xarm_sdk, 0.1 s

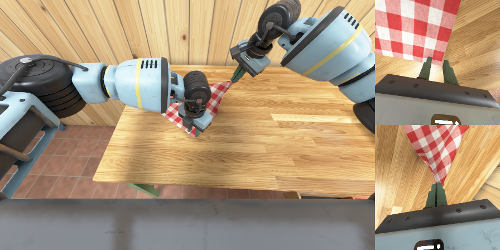R 640 -189 944, 24 15 -96, 76 59 28, 2. L 470 -23 821, 0 0 -100, -66 -75 0, 28. Base. Head 0 55. Camera 204 0 1245, 57 0 -82, 0 -100 0
right.set_servo_cartesian([639.8, -189.2, 943.7, 163.6, 1.5, 127.4])
right.set_gripper_position(14)
left.set_servo_cartesian([470.2, -23.5, 821.3, 179.8, 0.0, -41.2])
left.set_gripper_position(216)
base.move(0.0, 0.0, 0.0)
head.move(0.1, 55.0)

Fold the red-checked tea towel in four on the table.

right.set_servo_cartesian([639.7, -189.2, 943.6, 163.7, 1.5, 127.3])
right.set_gripper_position(0)
left.set_servo_cartesian([470.2, -23.5, 817.7, 179.7, -0.1, -41.0])
base.move(-0.2, -0.2, 0.0)
